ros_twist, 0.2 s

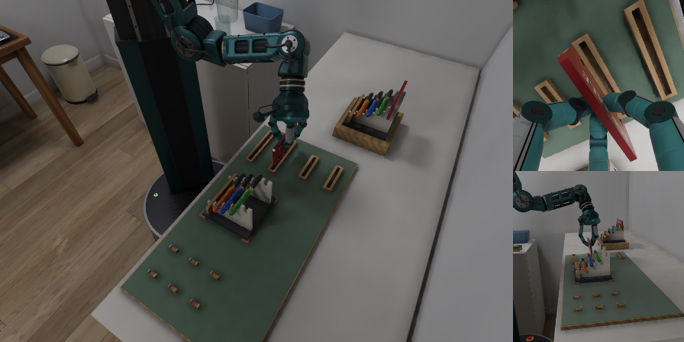R 384 277 933, -1 0 -100, -94 35 1, 8, tips 0 -11 151, 13 7 152, -9 5 150. Base. Camera 922 6 1526, -60 20 -77, 32 95 0

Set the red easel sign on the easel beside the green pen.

twist: {linear: {x: 0.028, y: -0.003, z: 0.070}, angular: {x: 0.00, y: 0.00, z: 0.00}}
gripper: {position: 0.000}
thumb: {thumb_x: 0.000, thumb_y: -0.009, thumb_z: 0.005}
index: {index_x: 0.010, index_y: 0.005, index_z: 0.006}
middle: {middle_x: -0.013, middle_y: 0.011, middle_z: 0.008}
cmd_vel: {linear: {x: 0.000, y: 0.000}, angular: {z: 0.00}}
